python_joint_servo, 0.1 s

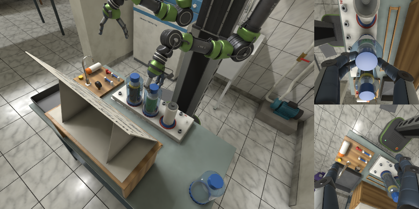R joints 36 -19 134 -11 -76 -165, 319 -420 304, 0 0 -100, -61 79 0, 126, tips 0 -75 145, 12 74 146, -12 74 146. L joints -40 -1 104 -23 -71 -142, 438 -24 228, 0 -1 -100, 100 -6 0, 40, tips 0 30 145, 12 -28 147, -12 -27 146. Torso joints 844. Base. Camera 907 275 750, -57 -32 -76, -60 79 12
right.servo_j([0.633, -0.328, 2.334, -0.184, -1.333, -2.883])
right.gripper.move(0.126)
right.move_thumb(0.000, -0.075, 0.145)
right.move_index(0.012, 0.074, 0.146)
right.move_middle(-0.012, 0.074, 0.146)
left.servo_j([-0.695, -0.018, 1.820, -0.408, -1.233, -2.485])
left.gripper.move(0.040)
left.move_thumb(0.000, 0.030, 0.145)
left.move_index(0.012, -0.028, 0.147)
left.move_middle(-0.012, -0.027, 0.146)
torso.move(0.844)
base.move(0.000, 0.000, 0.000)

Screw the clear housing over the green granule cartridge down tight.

right.servo_j([0.631, -0.328, 2.334, -0.185, -1.333, -2.882])
left.servo_j([-0.669, -0.030, 1.834, -0.312, -1.179, -2.647])
left.gripper.move(0.024)
left.move_thumb(0.000, 0.008, 0.137)
left.move_index(0.012, -0.009, 0.142)
left.move_middle(-0.012, -0.009, 0.141)
